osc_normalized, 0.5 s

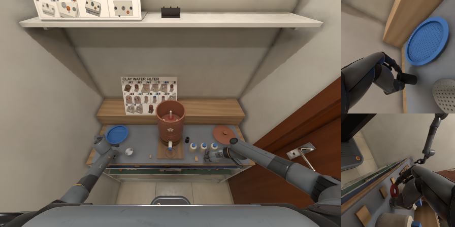R 411 -261 69, 41 20 -89, -29 95 9, 23, tips 16 18 123, 26 70 126, 6 44 68, -13 41 60. L 488 510 88, -9 44 -89, -90 -41 -11, 13, tips 16 -25 123, 25 -63 125, 6 -45 63, -14 -43 56. Base. Head 0 50. Camera 128 0 875, 64 0 -77, 0 -100 0

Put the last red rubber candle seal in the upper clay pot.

[0.044, 0.025, 0.552, 0.003, -0.001, -0.101, 0.84, -0.007, 0.009, -0.007, -0.006, -0.010, -0.007, 0.000, 0.006, 0.001, -0.001, -0.001, 0.008, 0.010, -0.024, 0.253, 0.000, 0.000, 0.000, 1.00, 0.000, 0.000, 0.000, 0.000, 0.000, 0.000, 0.000, 0.000, 0.000, 0.000, 0.000, 0.000, 0.000, 0.000, 0.000, 0.000, 0.000]
